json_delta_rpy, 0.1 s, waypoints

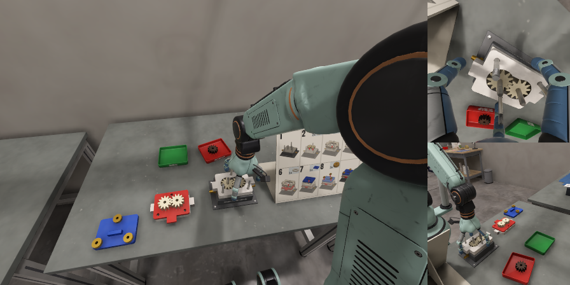R 372 2 73, -1 0 -100, 12 99 0, 124, tips 0 -71 147, 61 35 147, -61 35 147. Base. Camera 57 188 619, 69 -19 -70, -27 -96 0

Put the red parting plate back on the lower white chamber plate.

{"arm": {"position": {"x": 0.0, "y": 0.0, "z": 30.0}, "rotation": {"roll": 0.0, "pitch": 0.0, "yaw": 0.2}, "grip": 0.90, "thumb": {"thumb_x": 0.0, "thumb_y": -1.5, "thumb_z": 0.0}, "index": {"index_x": 1.6, "index_y": 1.6, "index_z": 0.0}, "middle": {"middle_x": -2.4, "middle_y": 1.6, "middle_z": 0.0}}, "base": {"forward": -0.6, "left": -0.3, "turn_left": 0.0}}
